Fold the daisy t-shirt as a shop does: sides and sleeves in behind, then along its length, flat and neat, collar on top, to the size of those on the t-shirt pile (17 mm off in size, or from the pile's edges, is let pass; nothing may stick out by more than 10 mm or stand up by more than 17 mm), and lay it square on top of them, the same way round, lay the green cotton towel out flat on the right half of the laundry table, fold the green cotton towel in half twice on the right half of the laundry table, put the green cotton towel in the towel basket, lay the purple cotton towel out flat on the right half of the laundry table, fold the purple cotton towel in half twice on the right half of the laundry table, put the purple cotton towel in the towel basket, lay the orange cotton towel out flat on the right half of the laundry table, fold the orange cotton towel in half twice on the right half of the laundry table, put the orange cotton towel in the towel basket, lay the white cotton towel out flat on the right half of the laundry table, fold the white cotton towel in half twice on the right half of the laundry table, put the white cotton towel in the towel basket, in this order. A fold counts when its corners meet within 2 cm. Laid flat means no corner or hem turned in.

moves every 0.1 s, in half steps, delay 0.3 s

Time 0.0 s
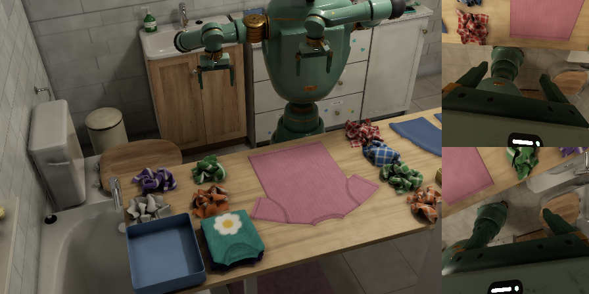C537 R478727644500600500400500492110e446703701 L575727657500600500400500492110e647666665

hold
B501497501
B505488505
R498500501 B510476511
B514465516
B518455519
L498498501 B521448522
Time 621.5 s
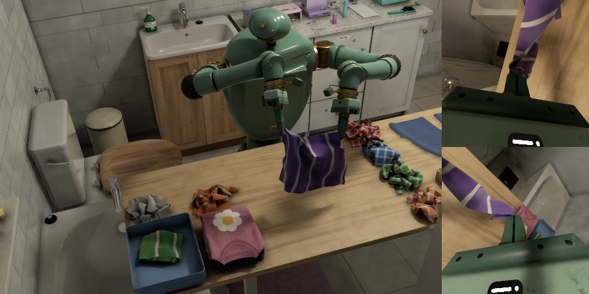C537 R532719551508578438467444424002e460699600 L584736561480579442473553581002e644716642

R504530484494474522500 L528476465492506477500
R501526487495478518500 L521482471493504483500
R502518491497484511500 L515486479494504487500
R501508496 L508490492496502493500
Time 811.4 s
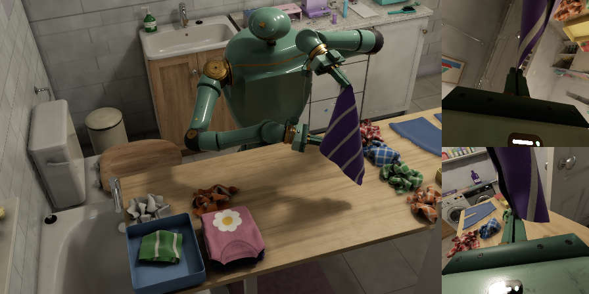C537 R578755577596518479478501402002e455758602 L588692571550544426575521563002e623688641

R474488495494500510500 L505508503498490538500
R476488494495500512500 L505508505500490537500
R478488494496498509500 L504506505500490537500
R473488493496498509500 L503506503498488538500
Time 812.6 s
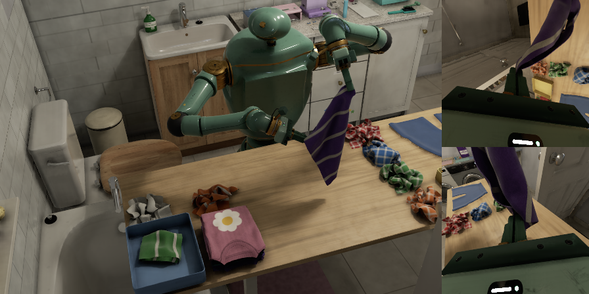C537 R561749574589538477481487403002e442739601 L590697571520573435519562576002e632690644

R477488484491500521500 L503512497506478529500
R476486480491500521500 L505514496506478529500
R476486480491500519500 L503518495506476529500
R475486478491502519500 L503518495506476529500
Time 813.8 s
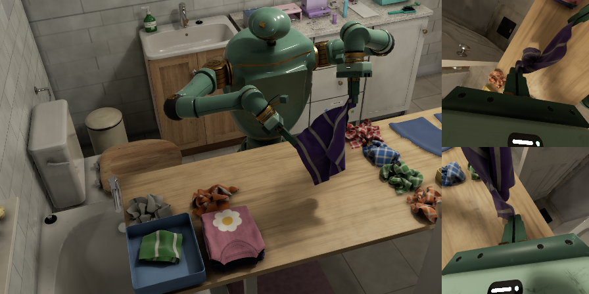C537 R545740562565568465491462408002e442720601 L593707568495588452443537573002e635693645

R481488483490506517500e507472502 L499518490514472519500
R479486483490506517500 L499520488516470518500
R479484483492508517500 L499520488516472518500
R481486483492508517500 L498520486514472519500
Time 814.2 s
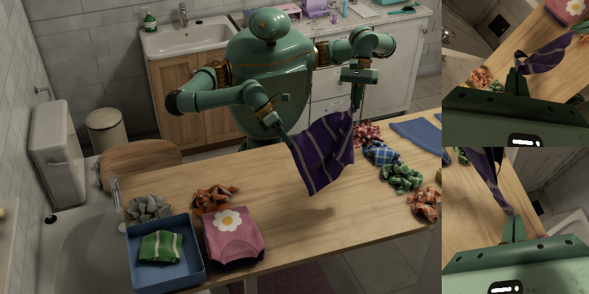C537 R540738558553574459495455411002e444715601 L593711566486589457424518563002e636695644

R483488482490506517500 L496518485514470519500
R483488482490506517500 L495518481516470518500
R483486482490506517500 L494520479516472518500
R483486482492506517500 L494520477516472520500
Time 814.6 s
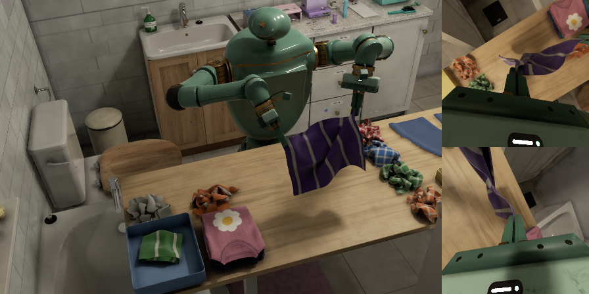C537 R536735554541578452497449414002e446710601 L593716563482591464411500546002e633696641

R483486482492508517500 L493520475514470521500
R483488482490508517500 L493522475514470519500
R484486482490506517500 L493524475516470518500
R484486482490506517500e512490499 L493524475516472518500e461524473
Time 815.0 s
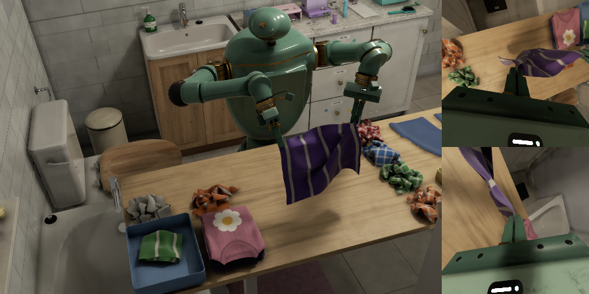C537 R532733550529579446500443418002e449706601 L592720558476593471405483524002e627697637

R484488482490506517500e519482501 L491524474513472517500e461528473
R489488484494506514500 L494520477510476514500e460522476
R493490490496504509500e515490500 L497512482507484510500e462512482
R497494497497502505500 L498504492504492505500
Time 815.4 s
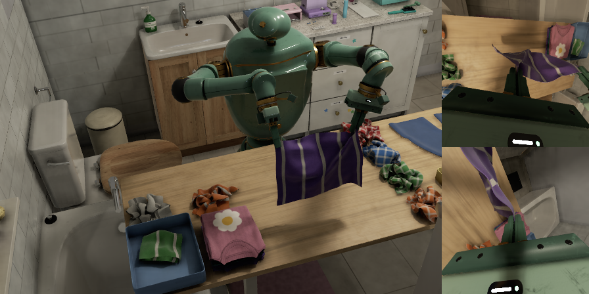C537 R528730546517578440504439421002e452703601 L590725552468592476405468501002e620701632

hold
L500494500500500500500
hold
hold
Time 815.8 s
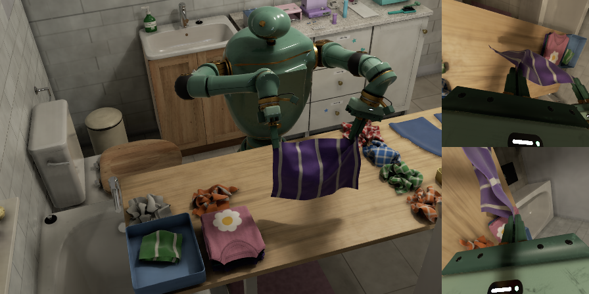C537 R527729543509577437506437423002e455700601 L589729549464591477409461487002e613704629

hold
hold
hold
hold
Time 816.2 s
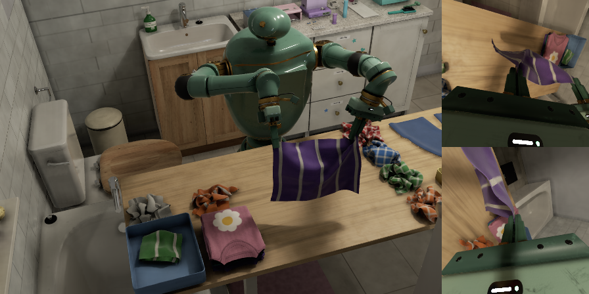C537 R527729543508577437506436423002e455700601 L589729549464591477409461487002e612704629

hold
hold
hold
hold
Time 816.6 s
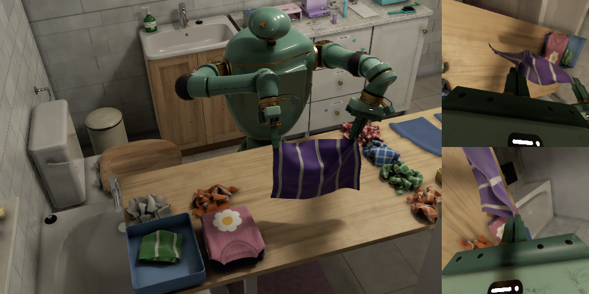C537 R527729543508577437506436423002e455700601 L589729549464591477409461487002e612704629

hold
hold
hold
hold
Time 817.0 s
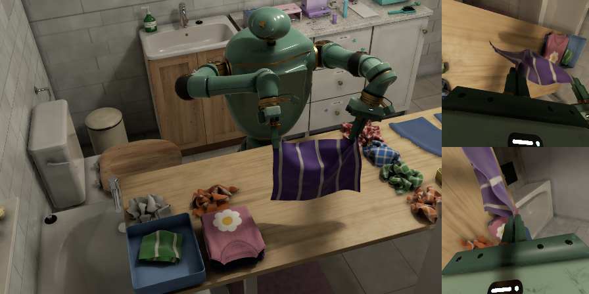C537 R527729543508577437506436423002e455700601 L589729548464591478409461487002e612704629

hold
hold
hold
hold
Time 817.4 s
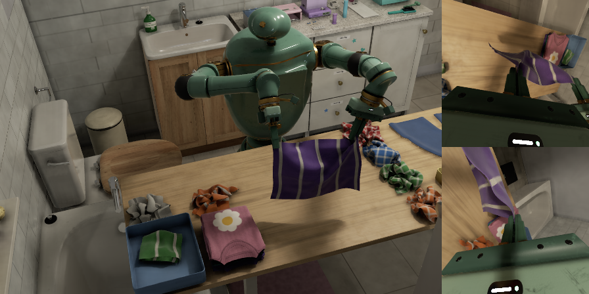C537 R527729543508577437506436423002e455700601 L589729548464591478409461487002e612704629

hold
hold
hold
hold
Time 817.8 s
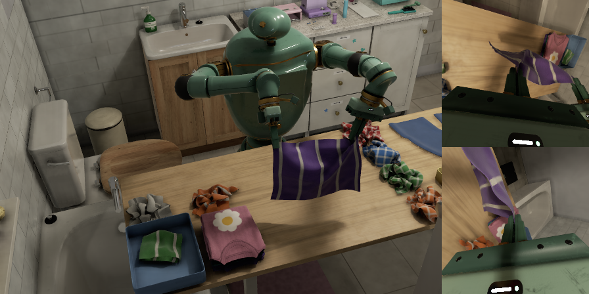C537 R527729543508577437506436423002e455700601 L589729548464591478409461487002e612704629

hold
hold
hold
hold
hold
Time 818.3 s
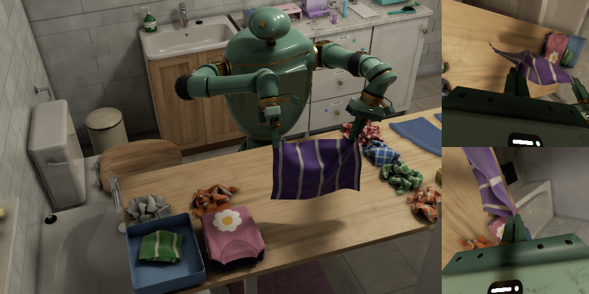C537 R527729543508577437506436423002e455700601 L589729548464591478409461487002e612704629

R497506497498500501500 L503504497498500501500
R493514490 L506512490496500499500
R489524484499502502500 L510520485494500500500
R486534481 L512526482489500499500
R489538484499502502500 L510532485487498499500
R493542491499502502500 L510538491490498501500
R497542503501502502500 L509540502496500501500
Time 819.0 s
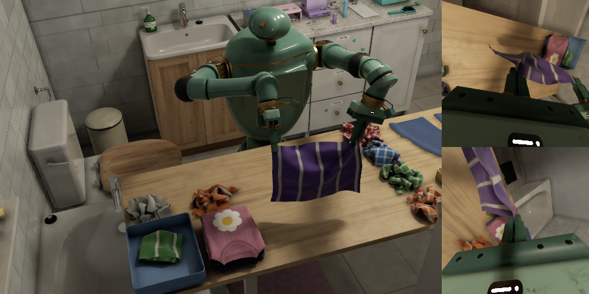C537 R525732541507577436506436424002e454702601 L590731546464590475409461488002e613706628

R497544511502502501500 L505540511502500501500
R497542519 L503542520506500500500
R497542526502500501500 L505544526506500500500
R497542532 L505544532506500500500
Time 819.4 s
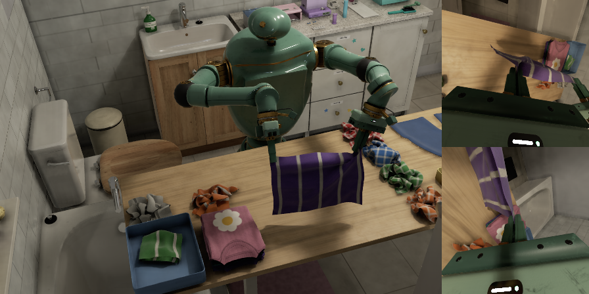C537 R524741539505577436506436423002e453707599 L592740544464588469409460490002e622712630

R497544540502502501500 L503542539506500500500e546516523
R498540551 L502540545506500498500
R499536554 L501536549506502498500
R499536554502502499500 L502536551506502500500
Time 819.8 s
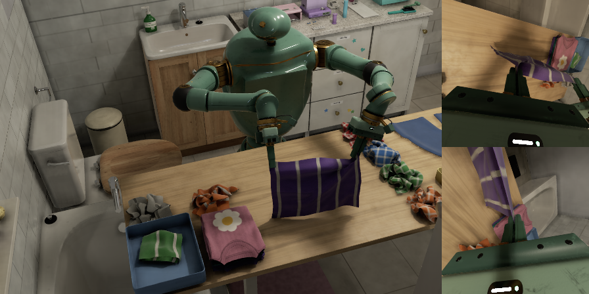C537 R524750544505578437506437423002e451710599 L593749549464589473409460489002e630717632

R496540553 L503538549506500500500
R496542553502502501500 L501542549506500500500
R496542553504502501500 L500542552506500500500
R495542555505502503500e506498498 L502546553506502500500
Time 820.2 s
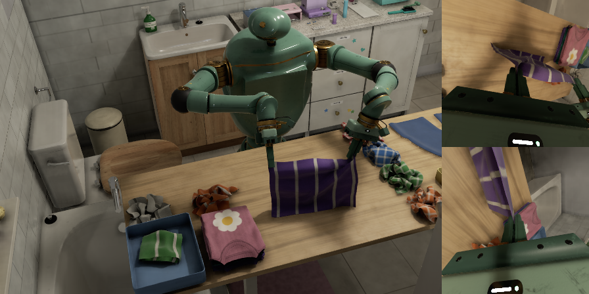C537 R524759555505578438505438422002e450712599 L592757559464590476409460489002e640721638

R495540555505502503500 L502546551
R497540555 L500546552506500498500
R495544555504502501500 L500544552506500498500
R494544554 L499544548506500498500
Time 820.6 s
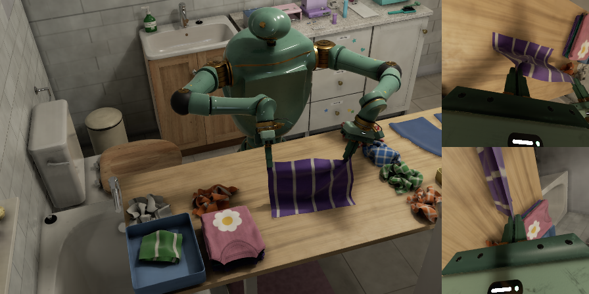C537 R523768566504580440504440420002e450713599 L592767569463591480409460488002e647725643

R496544547502502501500 L498542546504500499500
R498536538 L500534537504500499500
R499524527502500501500 L501524527
R498512515 L500512515502500499500
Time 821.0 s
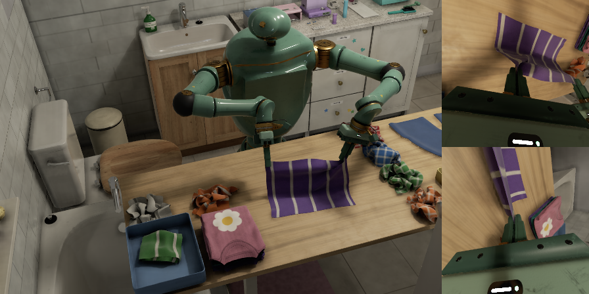C537 R523777577503581441504441419002e452715598 L592777580463591483409461487002e653730649

hold
hold
hold
hold
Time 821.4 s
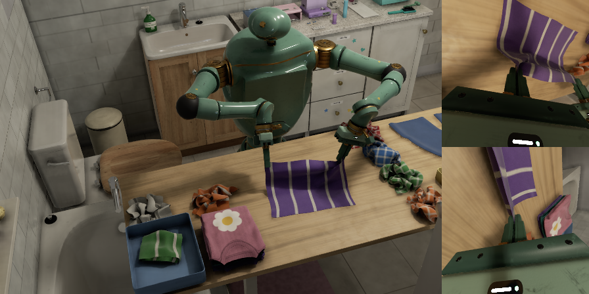C537 R523783583503582442504442418002e454718597 L591782586463592485409461487002e655732652

hold
R499504511501502502500 L500506508
R500510521503504503500 L500514516502500501500
R500520531504504507500 L501520527503500503500
R499528540507504509500 L501524535503500503500
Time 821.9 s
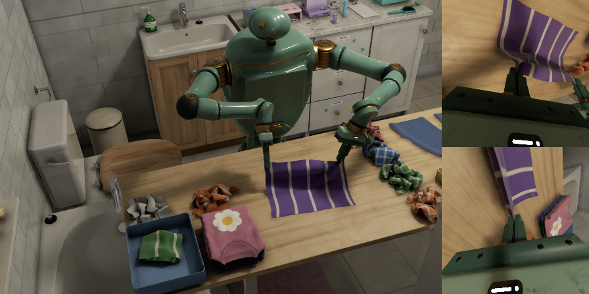C537 R523783583503582443504442418002e454718597 L591782586463592485409461487002e655732652

R497530542507504509500 L500526537503500503500
R495528543507506510500 L498528538505500503500
R495528541507506510500 L496530538505500505500
R497526540509506510500 L499530540504500505500
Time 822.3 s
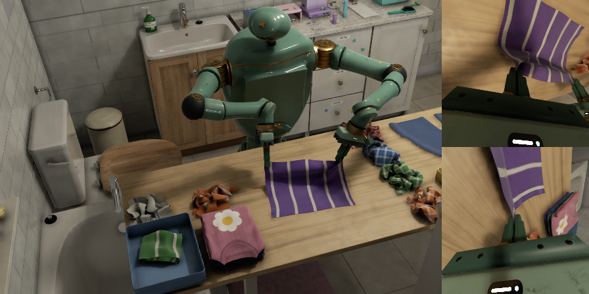C537 R523787589498584445504445416002e460718595 L591786591461591487410460487002e657735655

R497524540509506510500 L500526537504500505500
R496522537509504510500 L499524534503500503500
R495520535510504512500 L498522532503502503500
R495520533510504512500 L499522534504502505500
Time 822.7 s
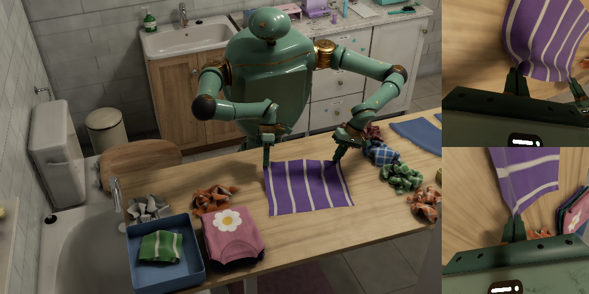C537 R522794597490586450504450413002e469718594 L591793599458590489411457486002e660738660

R497518532507504510500 L501522533504502505500
R495518528507502510500 L500520529504502505500
R494518524507502509500 L497518528503502503500
R496514522504502507500 L495516526503500503500
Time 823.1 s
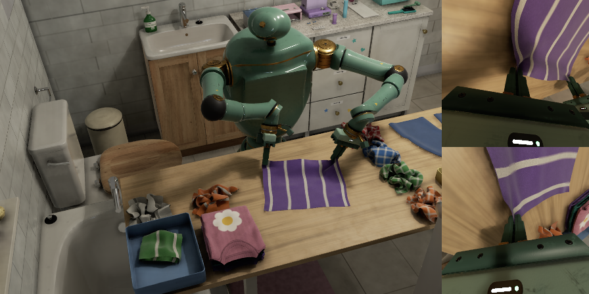C537 R522798605482588456505456410002e477719593 L591798605455589492412454486002e662741665

R496512522504502507500 L495514526
R498510521504500507500 L496512524501500504500
R497510518504500505500 L497510519
R497506511502502506500 L499506513
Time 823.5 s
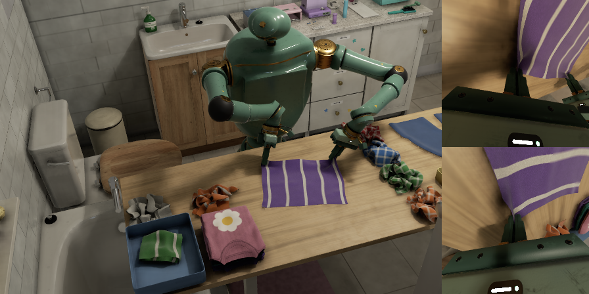C537 R521802610476588460506460409002e483720593 L590802611452587494414451486002e664743668

R497502505 L500504506502500499500
R499500502
hold
hold
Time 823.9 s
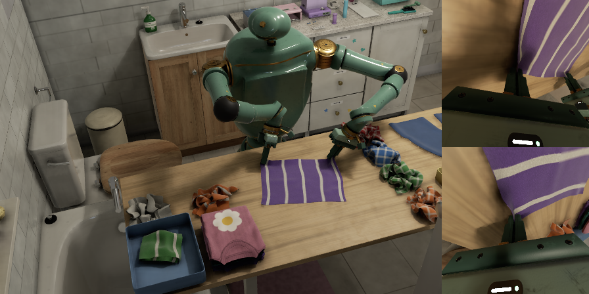C537 R521804614472588462507462408002e488721594 L589804615450586495415450486002e665744671

R499500502504500499524 L505500503501500498522
R497498505506498498500e482508497 L511500503500500494500
R497494505506498498500e481508497 L514496504502500491500
R497488505506500498500e483498499 L514490504501500489500
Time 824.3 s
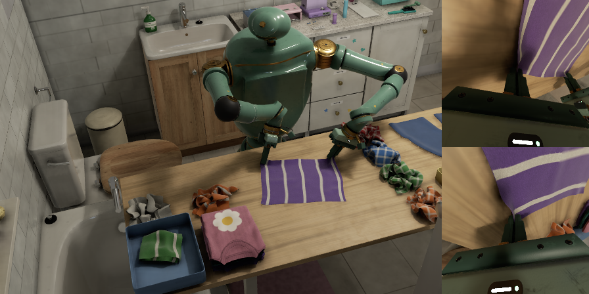C537 R521804614472588462507462408002e488721594 L589804615450586495415450485002e665744671

R498484507510498497500 L518486503502498485500
R496482507513496496500 L520484505503498482500
R495480505515496496500 L518480503503500481500
R497474503515496494500 L513478503503500481500
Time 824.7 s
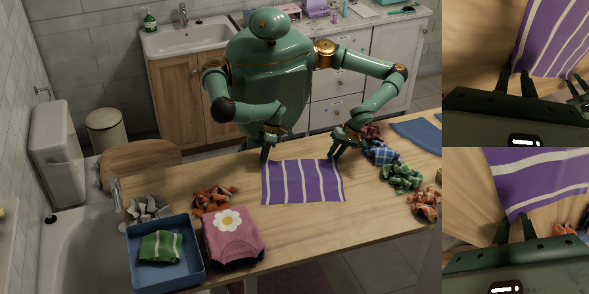C537 R520802615474591467508468406026e483721593 L593803616457590496411457484024e665742671

R496464495512492490500 L504468499504500478500
R496456487511488489500 L494458500504500476500
R499452475509488489500 L488452501502500479500
R502454470508488492500 L489454505503500482500
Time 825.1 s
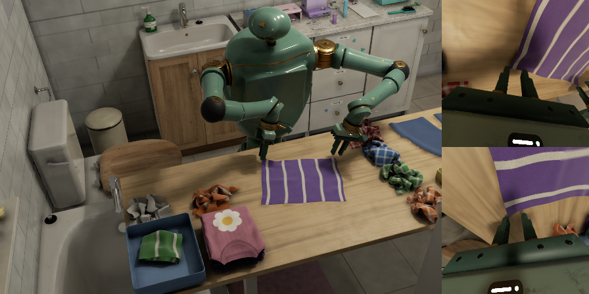C537 R520797616479595475510477403026e476720593 L596799616469595497407469483024e665738669

R504464476505492495500 L491464505503500487500
R501476483503496495500 L490476503502500491500
R499488490 L494486502
hold
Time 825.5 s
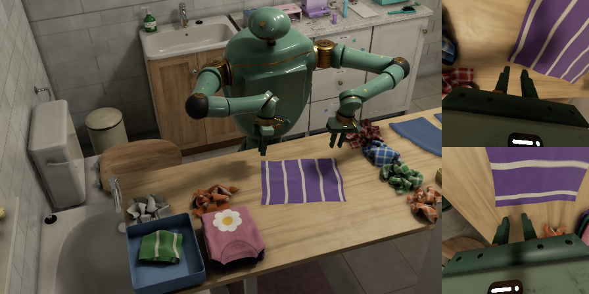C537 R519788610488597480517482403026e462717595 L594789617483599499403483483024e661730661

hold
hold
hold
R506498490500490500524 L494498500499502498526
